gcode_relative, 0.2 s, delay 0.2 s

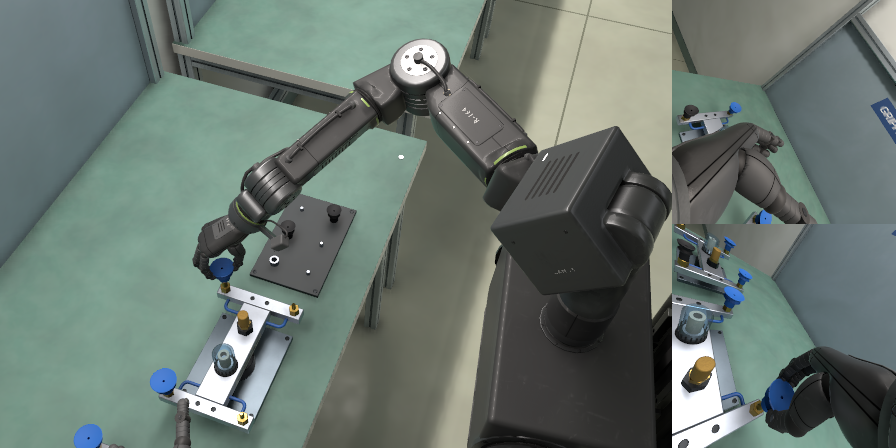R 560 -175 944, 3 2 -100, 87 49 4, 26, tips 12 19 104, 20 57 105, 5 57 106, -8 36 47, -18 35 42. L 501 179 1135, 63 -77 -6, -69 -60 41, 81, tips 13 10 103, 18 -89 104, 3 -89 105, -11 -90 102, -24 -88 86. Base. Camera 219 430 1942, 14 -59 -79, -97 -24 1

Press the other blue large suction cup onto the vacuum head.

T1 G91 G1 X-0.2 Y0.7 Z-4.3 A-0.4 B0.3 C0.0 S10.9
